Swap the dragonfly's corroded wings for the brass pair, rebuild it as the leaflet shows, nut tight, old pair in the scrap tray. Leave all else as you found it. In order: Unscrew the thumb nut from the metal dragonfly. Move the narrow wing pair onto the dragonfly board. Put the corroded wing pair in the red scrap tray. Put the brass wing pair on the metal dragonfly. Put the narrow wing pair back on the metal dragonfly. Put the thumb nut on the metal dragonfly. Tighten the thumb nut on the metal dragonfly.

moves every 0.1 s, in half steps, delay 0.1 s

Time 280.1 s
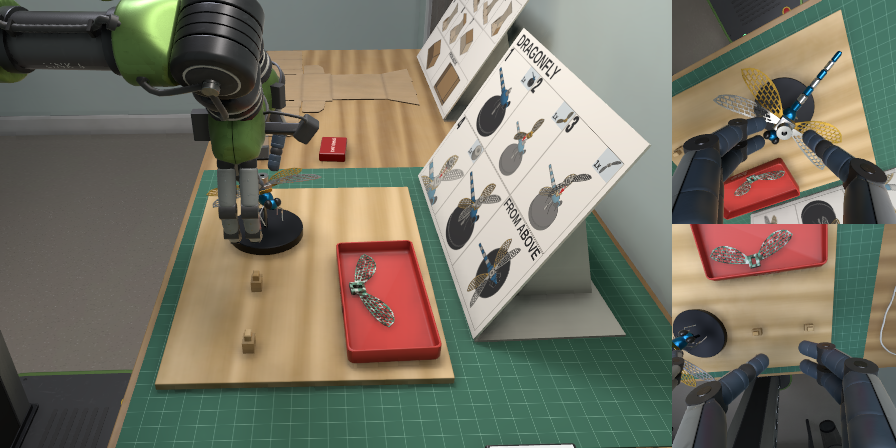C533 R473594399500600500503500400032t500475645i512524647m488524647e389531394 L473603445501600499540500591040t500529645i512472646m488472646e399523482

L499498502501390503500
L498498503499390502500
L498496503500388500500
L498496503500388500500
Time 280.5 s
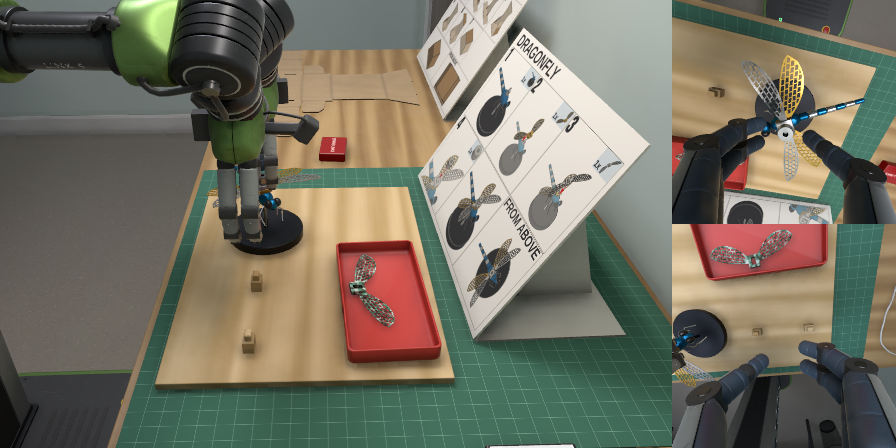C533 R473594399500600500503500400032t500475645i512524647m488524647e389531394 L473603445500600500478501597040t500529645i512472646m488472646e410516475

L498496503500386500500
L498496503499386502500
L496498502499386502500
L498498503499386502500
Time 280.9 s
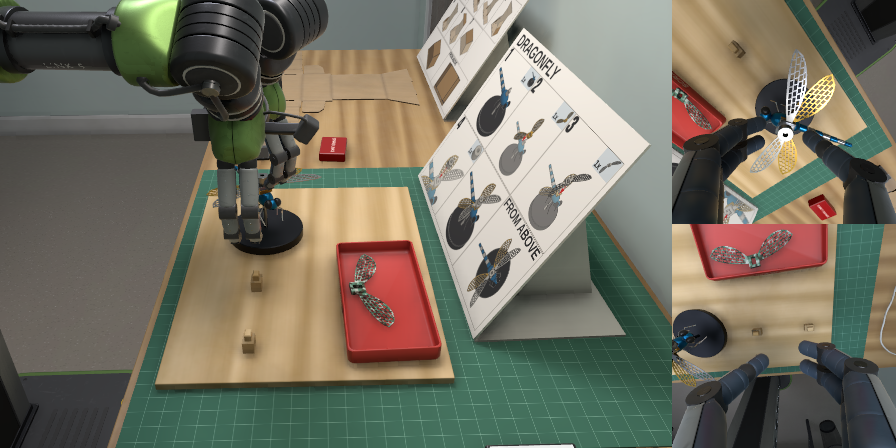C533 R473594399500600500503500400032t500475645i512524647m488524647e388531394 L473603445501600500422501563040t500529645i512472646m488472646e418510475

L498498503499386502500
L498498503499384502500
L496498502500386500500
L495498504500386500500
